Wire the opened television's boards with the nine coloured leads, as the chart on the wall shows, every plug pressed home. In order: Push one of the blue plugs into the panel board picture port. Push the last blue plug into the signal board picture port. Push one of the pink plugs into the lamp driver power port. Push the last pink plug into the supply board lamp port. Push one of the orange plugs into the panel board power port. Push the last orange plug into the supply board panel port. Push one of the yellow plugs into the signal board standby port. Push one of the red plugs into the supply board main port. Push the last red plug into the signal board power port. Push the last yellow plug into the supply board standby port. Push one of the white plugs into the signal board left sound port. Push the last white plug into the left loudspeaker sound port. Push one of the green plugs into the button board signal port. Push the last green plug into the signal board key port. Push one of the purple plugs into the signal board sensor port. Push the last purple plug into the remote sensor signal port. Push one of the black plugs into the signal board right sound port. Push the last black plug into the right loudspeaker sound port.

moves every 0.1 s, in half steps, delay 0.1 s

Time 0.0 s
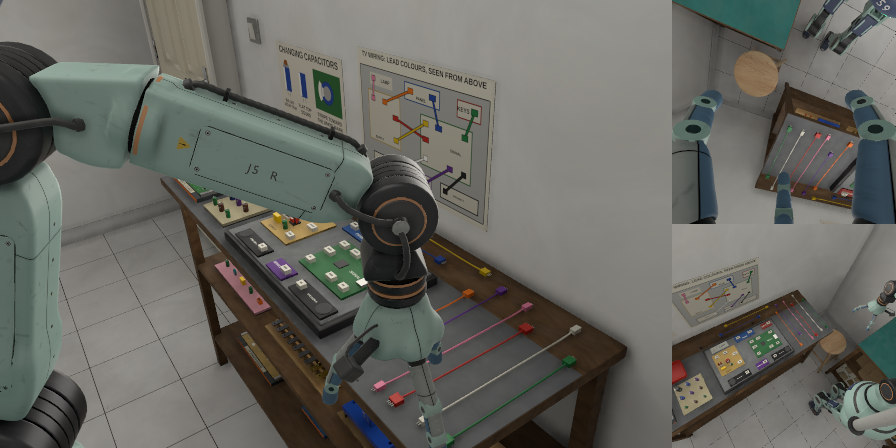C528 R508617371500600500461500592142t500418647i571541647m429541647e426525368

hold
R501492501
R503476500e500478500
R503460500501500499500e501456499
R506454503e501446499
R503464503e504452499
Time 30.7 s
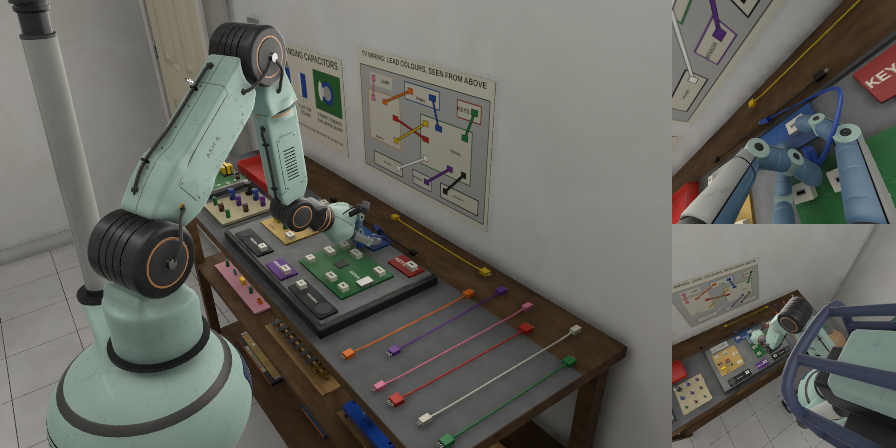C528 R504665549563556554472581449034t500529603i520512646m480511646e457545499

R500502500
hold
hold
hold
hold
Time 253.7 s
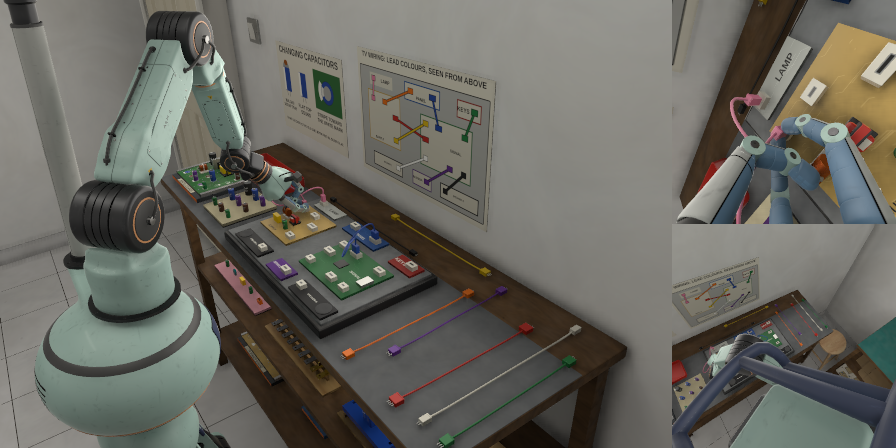C528 R462669597556577530435564458015t500524598i512499642m489499642e419543539

hold
hold
R500500500
Rt500503499i491499495m510500495
Rt500503500i506504499m494504499
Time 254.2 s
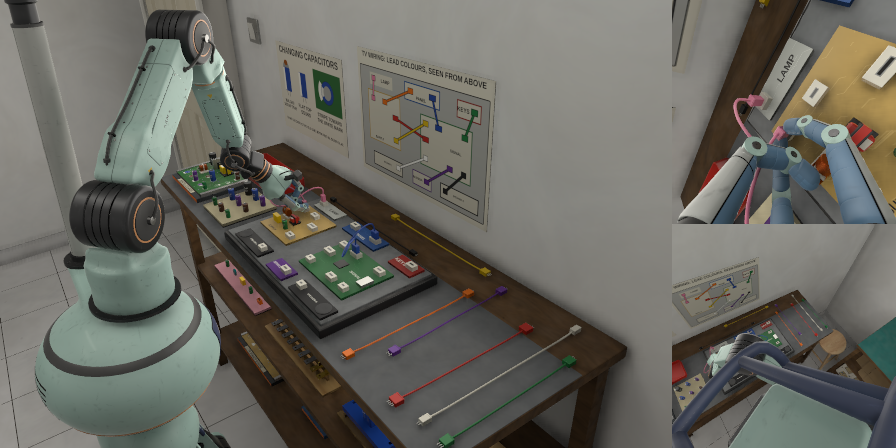C528 R462668597556577530435564458016t500524598i512501643m489501643e418543538

hold
Rt500501502i506504499m494504499
R499500498t500501502i507505499m493504499
Ri505505503m495505503
Rt500501502i501504503m498504503
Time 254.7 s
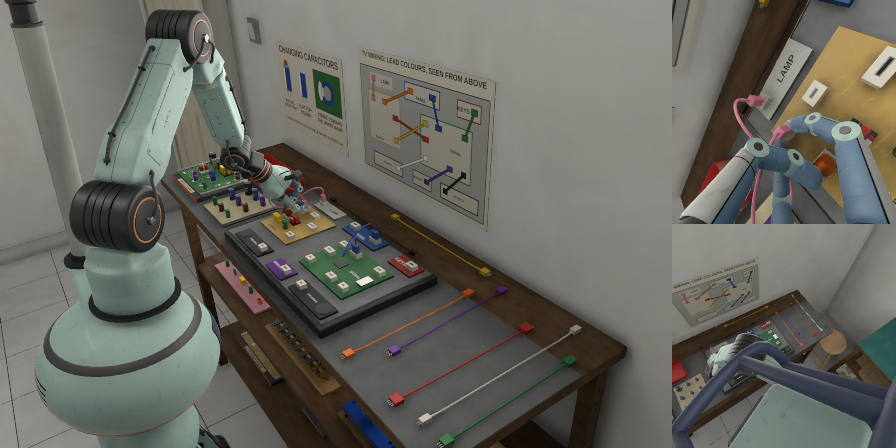C528 R462668597556577530435564458029t500528600i519507642m482506641e418543538

Rt500501503i497502503m502502503
Rt500500502i498501502m502502502
Ri499501502m501501502
hold
Rt500500502
Rt500500502i499500500
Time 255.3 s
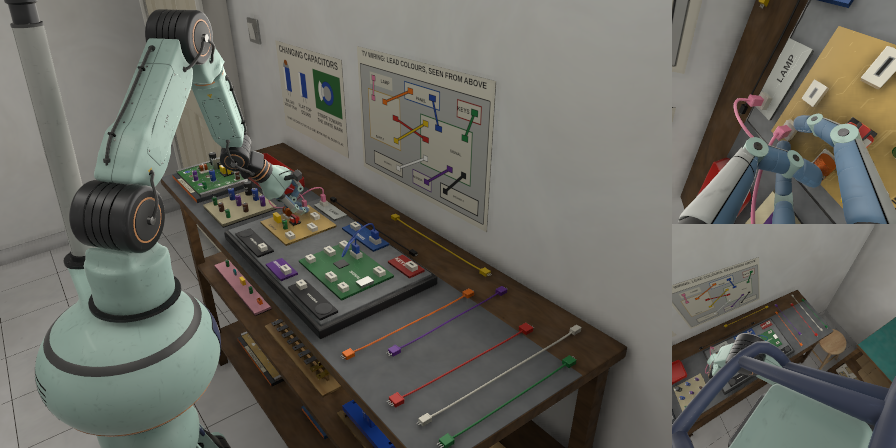C528 R462668597556577530435563458032t500528602i519511646m481510646e418543538

hold
Rt500499500
R497496500500498500500t500499498
R488476494t500499497
R479450485504496499500t500500499m501500500
R476426473507494500500t500501501
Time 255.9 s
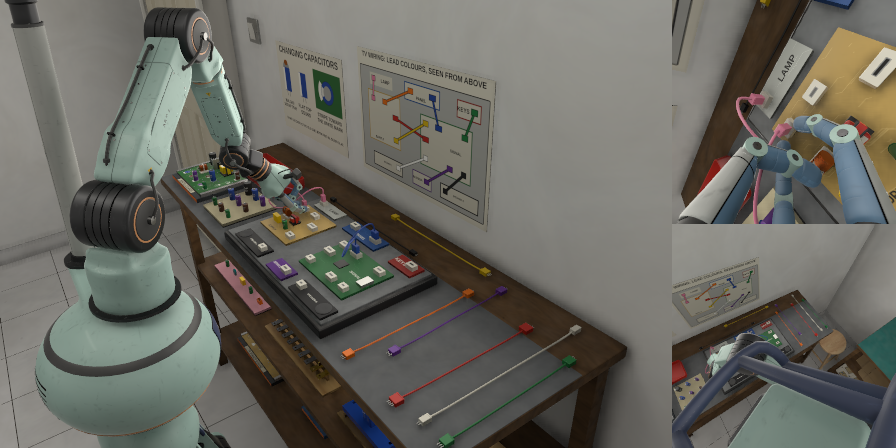C528 R462667596556577530435563457031t500528602i518511647m481510646e418541536

R484412457507492503500t500501502
R503426429506492508500
R519446400503492515500
R530472384498494521500
R534494386493500525500
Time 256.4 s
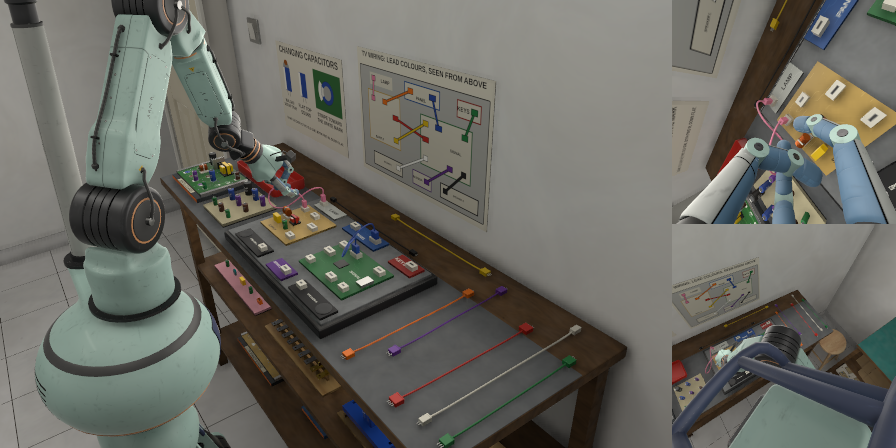C528 R459646580549578539435562456031t500529602i518511647m482510646e415522513

R534506396492506526500
R532512405492508526500
R528512420492508523500
R519512441497508517500
R515514452499508516500
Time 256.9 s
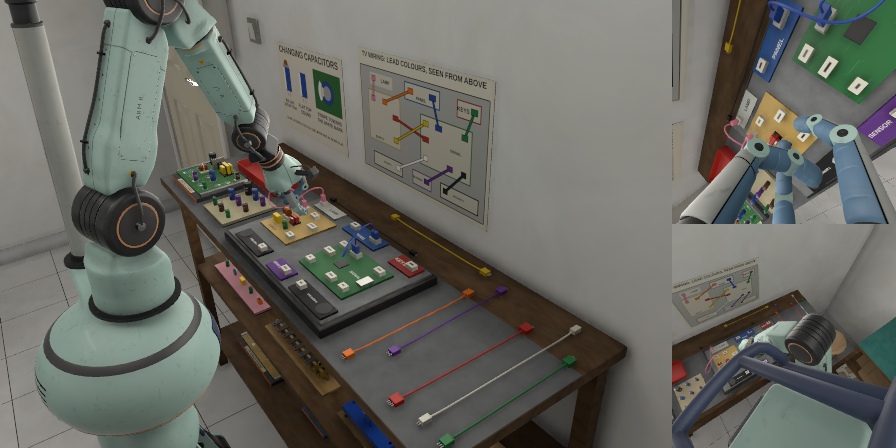C528 R467646553531589533421543456031t500528602i518511647m482510646e419517496

R513514453498506514500
R513514453498506514500
R517516438499508518500
R526520410501512529500
R534524391500510534500
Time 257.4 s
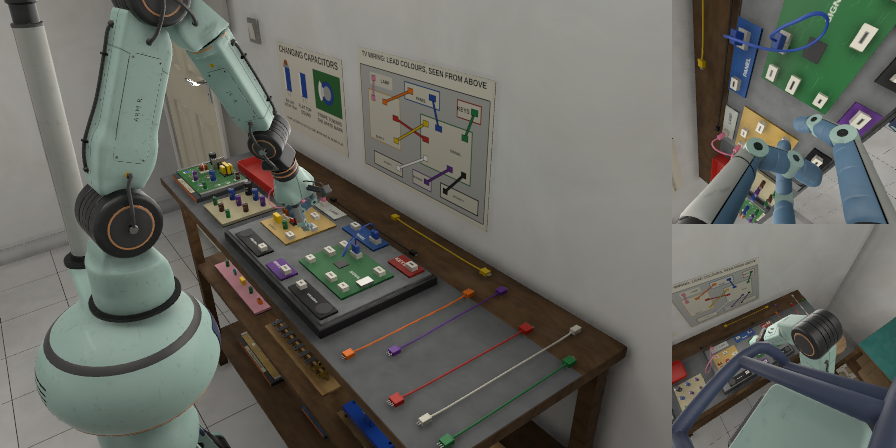C528 R471650539519593531413530461031t500529602i518511647m482510646e424517492

R538526386494504536500
R539526383487496537500
R538526386481490536500
R538526386475484533500
R539526387467480534500
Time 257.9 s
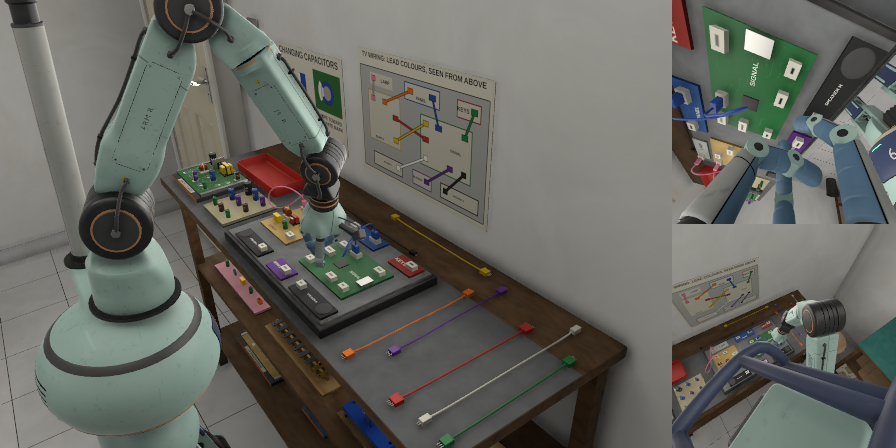C528 R480656508487596525408497462031t500529602i518511647m482510646e442523483

R537524391461478531500
R535522385457478529500
R532520390457482526500
R531526396459486525500
R526534420465488520500
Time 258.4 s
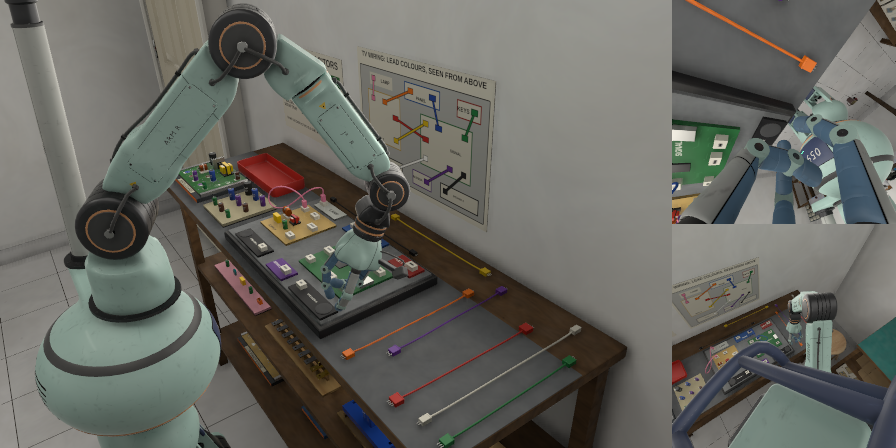C528 R488662475458590488422457454031t500529602i518511647m482510646e461537479

R518544450476490515500
R511538477486494508500
R504520495492496503500
hold
hold
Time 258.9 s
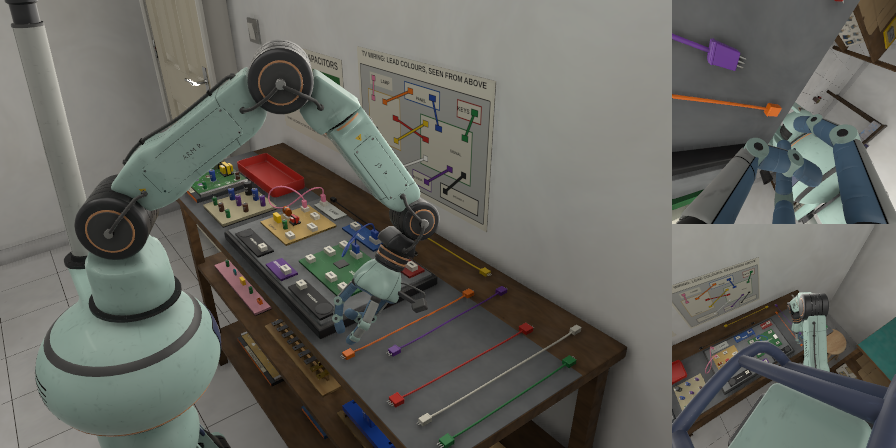C528 R492670462448580469431440459031t500528602i518511647m482510646e472551479

hold
hold
hold
R501502502
hold
hold
